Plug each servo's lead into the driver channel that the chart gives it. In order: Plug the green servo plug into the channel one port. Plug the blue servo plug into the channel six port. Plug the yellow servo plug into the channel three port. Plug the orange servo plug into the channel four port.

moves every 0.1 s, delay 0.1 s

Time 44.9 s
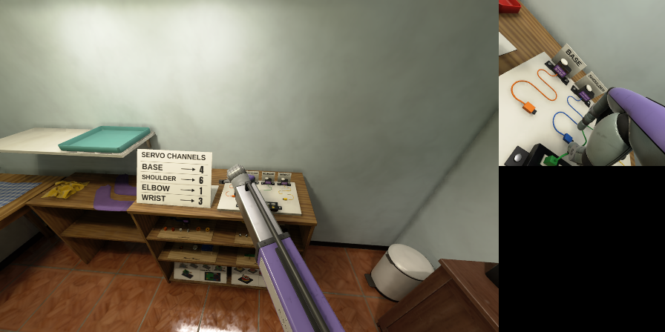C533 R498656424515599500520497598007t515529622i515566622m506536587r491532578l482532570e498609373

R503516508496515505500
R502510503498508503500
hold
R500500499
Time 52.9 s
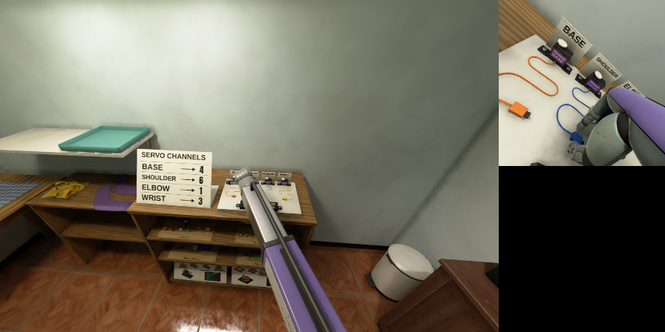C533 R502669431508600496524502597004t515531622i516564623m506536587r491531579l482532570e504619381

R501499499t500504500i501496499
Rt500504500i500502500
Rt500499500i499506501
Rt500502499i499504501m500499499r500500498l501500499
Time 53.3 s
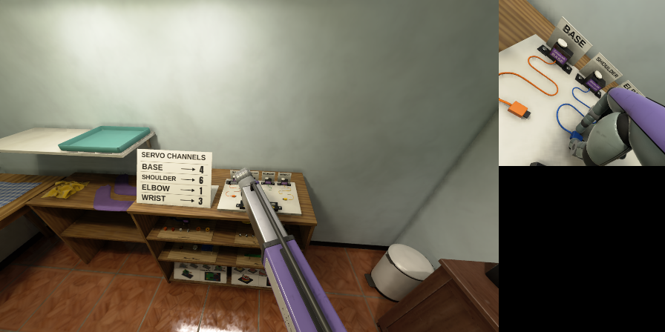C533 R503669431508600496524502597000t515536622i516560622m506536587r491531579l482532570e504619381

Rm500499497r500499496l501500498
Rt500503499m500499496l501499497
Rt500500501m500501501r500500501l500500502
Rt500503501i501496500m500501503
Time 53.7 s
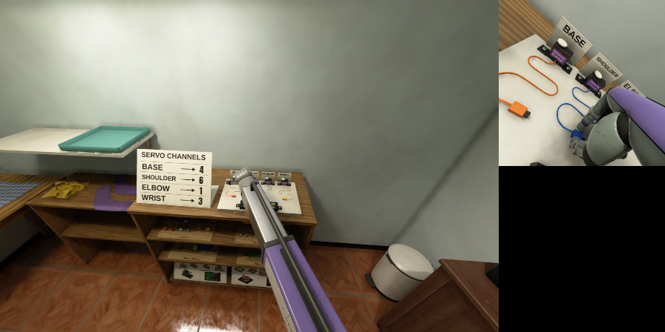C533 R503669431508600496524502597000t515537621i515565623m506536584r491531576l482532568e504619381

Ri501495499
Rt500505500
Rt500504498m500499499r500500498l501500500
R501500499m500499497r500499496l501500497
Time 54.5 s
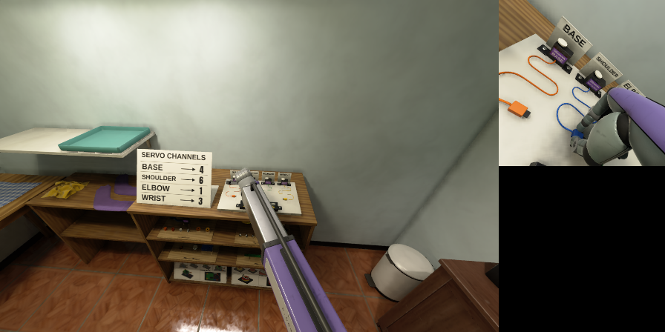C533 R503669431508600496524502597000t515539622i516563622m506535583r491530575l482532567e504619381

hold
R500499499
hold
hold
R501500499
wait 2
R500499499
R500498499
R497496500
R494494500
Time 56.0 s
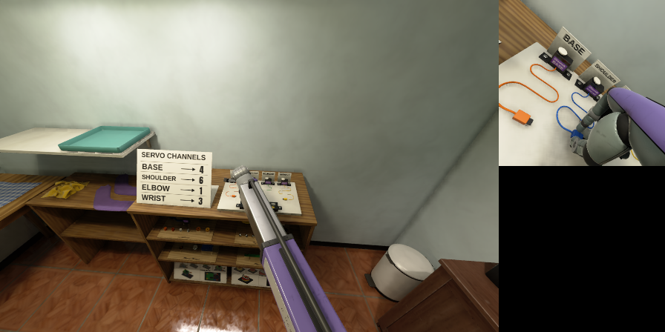C533 R500665431508600496524502597000t515538622i516562622m506534581r492530573l482532565e502616381

R513471485
R521480475
R525493467
R524504463
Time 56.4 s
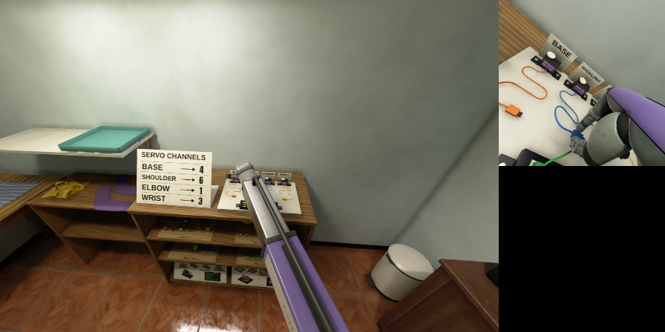C533 R504656426507600496524502597000t515538622i516562622m506534581r492530573l482532565e505608376

R517515464
R510521467
R504520476499500499500
R501515484499499497500
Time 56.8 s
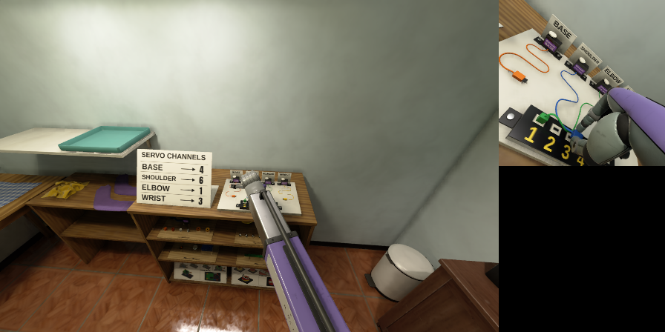C533 R510662412507600496524502597000t515538622i516562622m506534581r492530573l482532565e511612363

R499508492498497490500
R497504495497495482500t500504499i500498499m500500499r500500498
R495503495496493473500
R495504494496492468500
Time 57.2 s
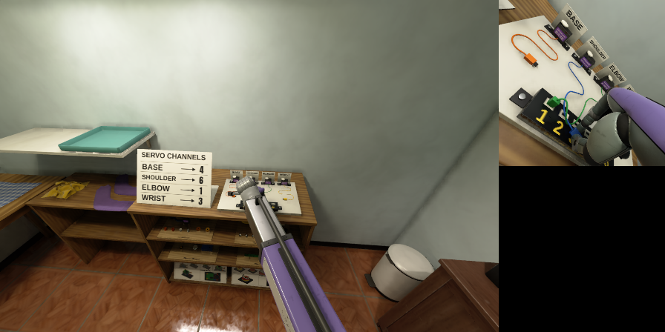C533 R510664409523597494520501598000t516541621i516562622m506534580r492530572l482531565e507616360

R495504493497492466500
R496505493500493469500
R497506493507496478500
R498507493514498487500
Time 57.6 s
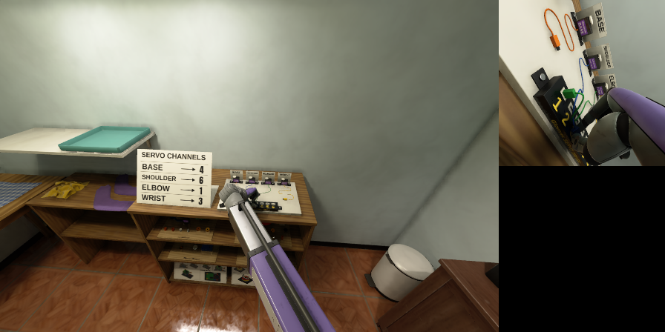C533 R510665407560580497510497599000t515542621i516563622m506535580r492530572l482531565e492623359

R500507494516499494500
R501507495514500497500
hold
R501502499504500500500
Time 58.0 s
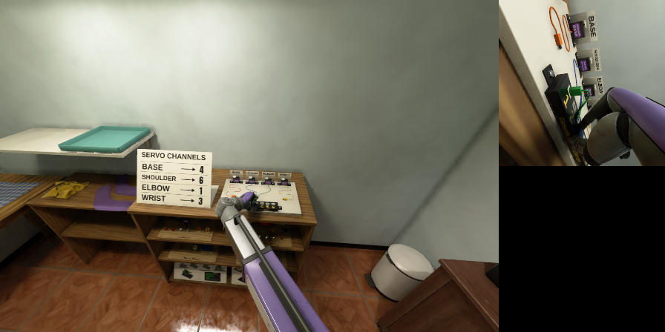C533 R507664410567574511508477597000t515540621i515564622m506535580r492530572l482531565e487630355

hold
hold
hold
Rt503512495i502486497
Rt503517493i503481495m500499498r500500498l501500499
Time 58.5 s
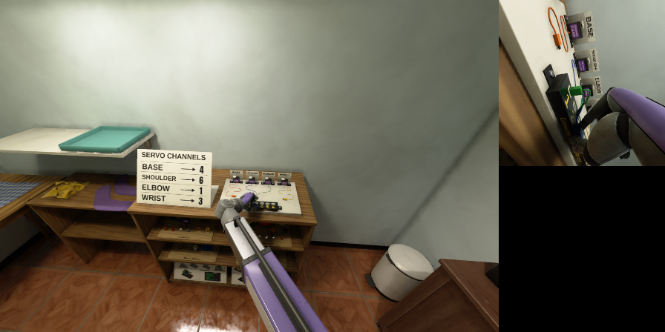C533 R509667406567573513508476597000t514540621i515564622m506535580r492530572l482531565e489633349

R501499500t503518492i503480495r500500497
Ri503480494m501499497r500500497l501500499
R501499500t504520491i504479494r500500497l501500499
Rt504521490i503479493m500499497r500500497l501500499
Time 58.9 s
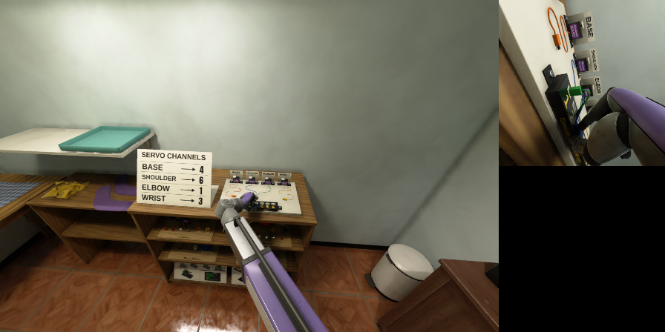C533 R509667406567573513508476597000t515540621i516562622m507534579r492530570l483531563e489633349

Rt504522489i503478493m500499497r500500497l501500499
Rt505524488i504477492m500499497r500500497l501500499
hold
Rt505526487i503474491m500499497r499500497l501500499
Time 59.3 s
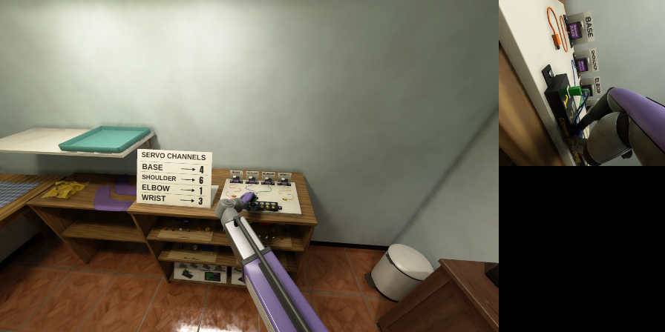C533 R510666406567573513508475597000t515541621i520562623m507534576r492530568l483531561e489633349

Rt504524487i498472489
hold
R501501499499500500500t507527485i503470488m501499497r500500497l501500499
Rt507529484i506469487
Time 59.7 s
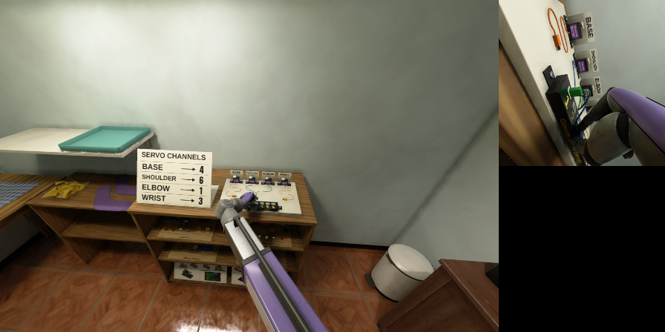C533 R507664410567573513508475597000t513540621i516561622m506533575r492529567l483531560e486631353

R502495499501501501500t506530483i506468487m500500497r500500497
R502490500504503504500t506531482i506467486l501500499
R506484500509508510500t506532481i506467485
R511480499516515518500
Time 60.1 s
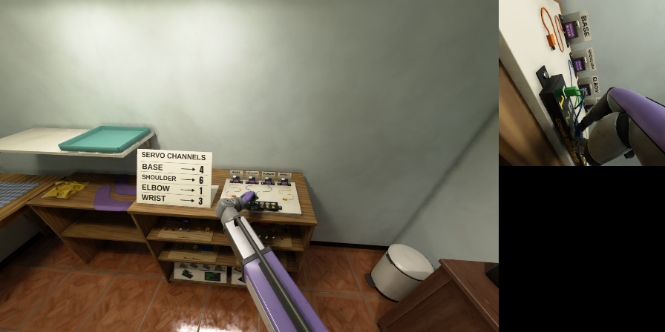C533 R507662410565575514511473596000t512540622i517561622m507533572r492529565l483531558e487630353

R516479498522520523500t507532481i505467485m500499498r499500498
R518480499525523527500
R519482499526523527500
R519484499527524528500
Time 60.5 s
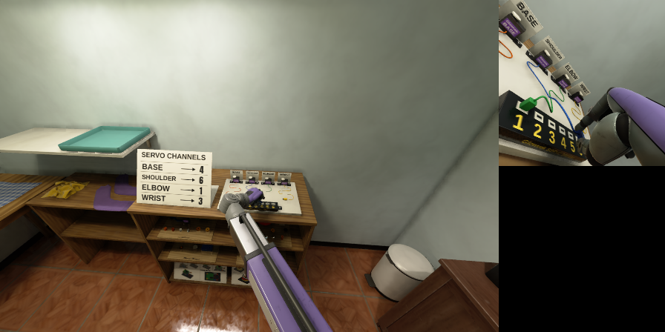C533 R514658406544587522545457578000t505542620i518559622m506533571r492529564l483531557e493626348

R521487500527524528500
R522494502527524528500t517530483i503472486l501500500
R524500504526524528500t519531485i504474485
R525504506526524528500t518512499i500499500m501500502r500500499l501500501
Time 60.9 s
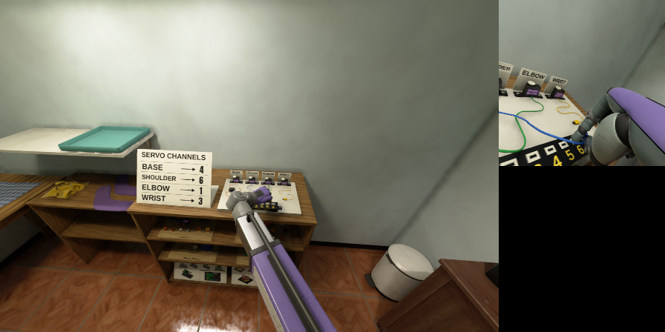C533 R521654407521587544580459543000t504552614i520534612m506533570r492529564l483531557e500623347

R525505506526524527500t510523490i502495497
R525507506526523527500t509524488i501496497m500499500
R521509505523520523500t509526486i501495496l501500500
R515513503517515518500
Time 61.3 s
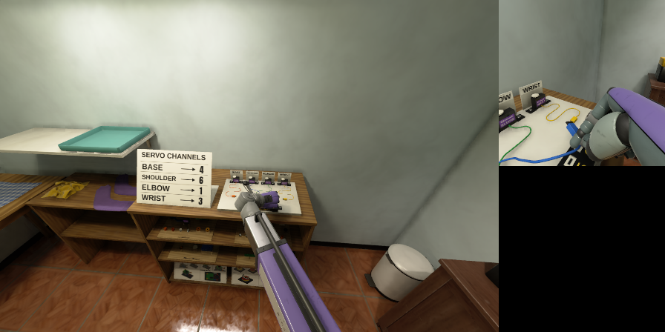C533 R530657411509574567599484505000t511553617i521531610m506534572r492529564l483531557e507626349

R508514501510510511500
R503513500505506506500t508518492i500501501m502498498r500500498
R501509499503503503500t507511497i498508504l500500499
Rt507509498i498509505
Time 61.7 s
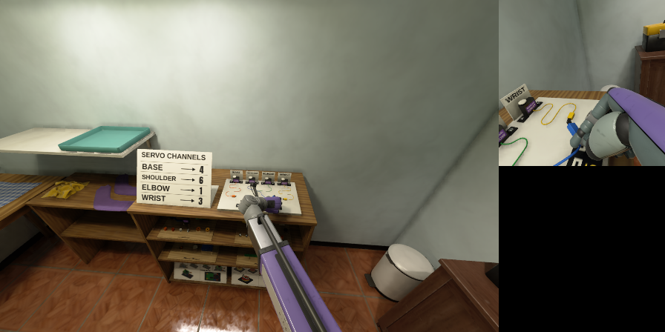C533 R533662412508566575600498491000t510553617i521532611m505534572r492529564l483531557e509630350

Rt507511497l501500500
R501499499i498507504
hold
hold
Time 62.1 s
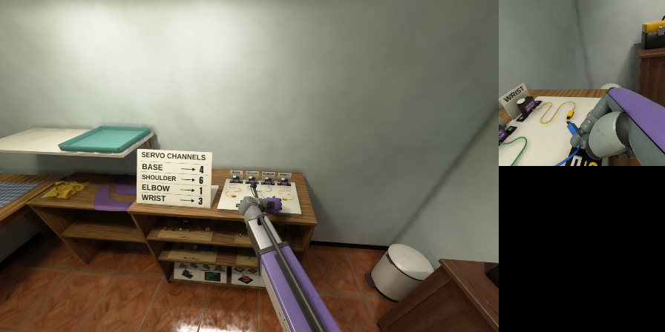C533 R533662412508565576600499491000t509551619i521533611m506534572r493529563l483531556e509632350

hold
R498498504496502501500
R495498509492506502500
R490498516486510504500
R487499520483512504500
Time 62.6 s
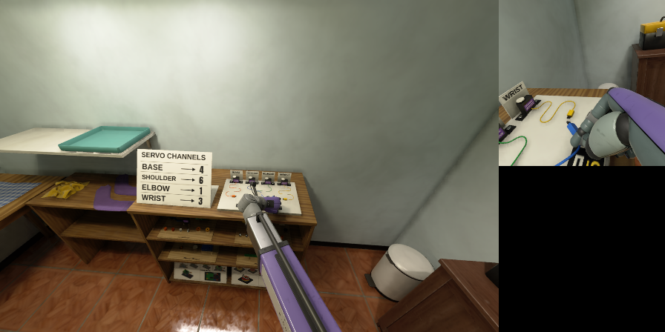C533 R532662413509568572599499488000t509551619i521533611m506534572r493529563l483531556e508630354

R486498523480514505500t508514494i499505503r499500500
R486500523480514505500t508518493i499502502
R487504521482513505500t509520490i500499500
R488509518484511505500t509523488i501497498
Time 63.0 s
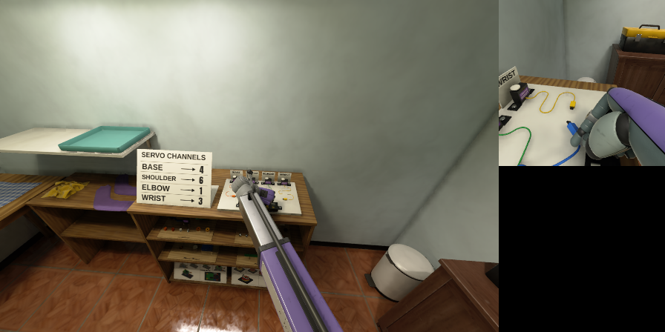C533 R527663420516584552596500471000t509551619i521533611m506534572r492529563l483531556e500623376

R492512514487509504500t510526485i502494495
R495512510491507503500t510528484i502492494
R498510505495504501500t509521490i500498499r500500499
R499506501t508512496i499506504
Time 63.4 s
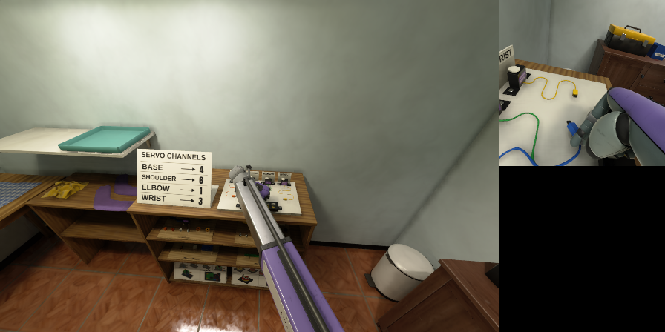C533 R523667426517593534591499459000t509553618i521532611m505534572r492529563l483531556e496623393

R500502499t507511497i498507504
hold
hold
Ri499506503m501499499l500500501
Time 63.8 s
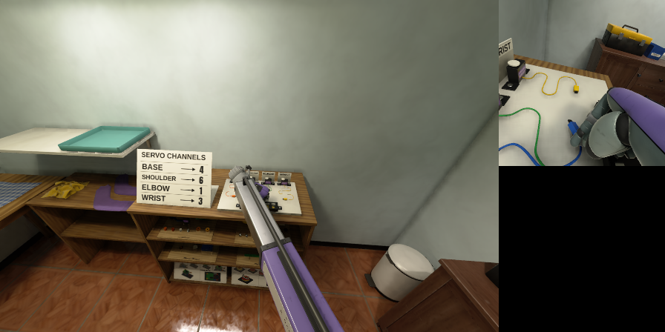C533 R523669426517593532591498458000t509551619i521534612m505534572r492529563l483531556e496625395

Rt507505498i498511505m501499501r499500503l500500502
Rt506491501i496522509m501499507r499501506l500500509
Rt505481503i495530511m501501513r499502512l500501512
Rt505479503i495533511m501502514l500501507
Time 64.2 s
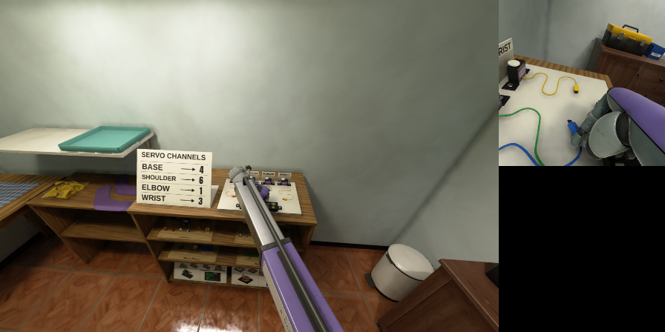C533 R523669426517593532591498458000t509550618i521534612m505534572r492529566l482531559e496625395

Rt506476505i494537510r500502507
Rt509478504i494537507m500502510r500501503l500501502
Rt504492501i498512501m500501504l500501505
Rt501501500i500496500l500501504
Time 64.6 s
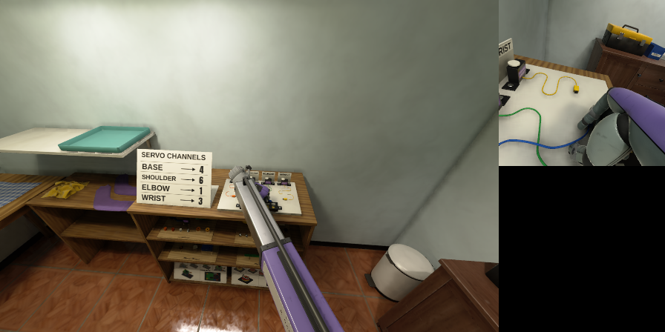C533 R523669426517593532591498458011t515528622i515571623m506536585r491531577l482532567e496625395

Rt499505500i501491500m500500501
Ri501492500
Rt499503500
hold
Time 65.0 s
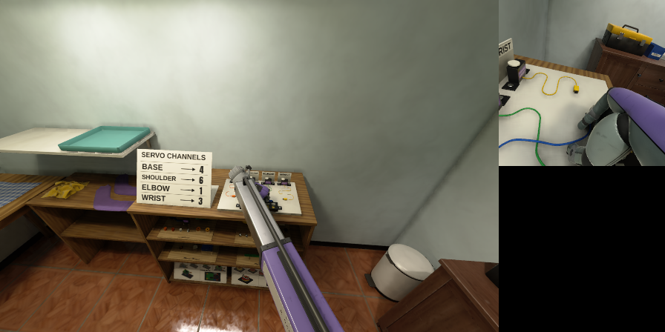C533 R523669426517593532591498458007t516529622i515566623m506536587r491531578l482532570e496625395

hold
hold
hold
hold
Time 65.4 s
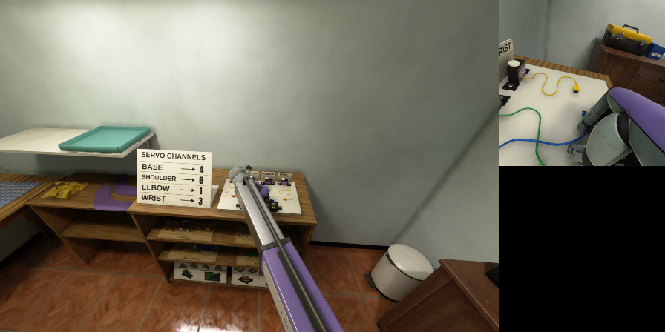C533 R523669426517593532591498458005t515530622i515565623m506536587r491531578l482532570e496625395

hold
Rt499501499
hold
hold
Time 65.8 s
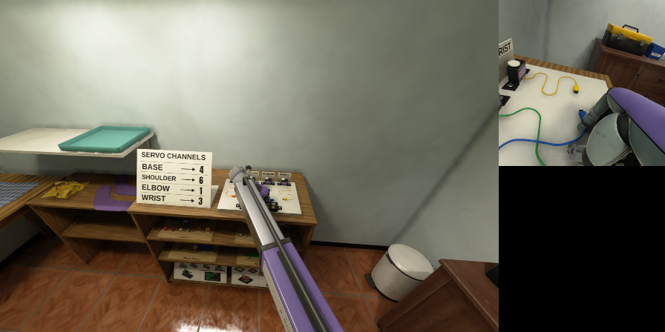C533 R523669426517593532591498458005t515531622i515565623m506536587r491531578l482532570e496625395

hold
Rt500499501
hold
R500498499
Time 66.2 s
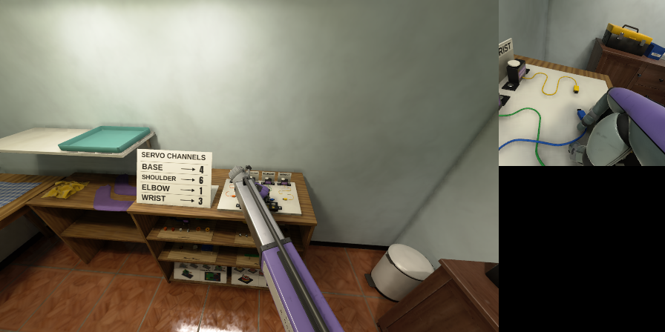C533 R523669426517593532591498458004t514531621i515565623m506536587r491531578l482532570e496625395

R499496499
R498493499500499500500t501500500
R497486499499497500500
R497480499498492499500
